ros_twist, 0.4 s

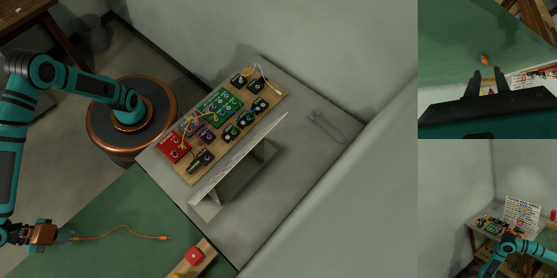R 670 -426 30, 44 63 -64, -82 57 -1, 30. Camera 1059 23 1019, -39 18 -90, 55 84 -7

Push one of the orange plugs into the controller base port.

twist: {linear: {x: 0.052, y: 0.077, z: 0.070}, angular: {x: 0.00, y: 0.00, z: 0.00}}
gripper: {position: 0.029}
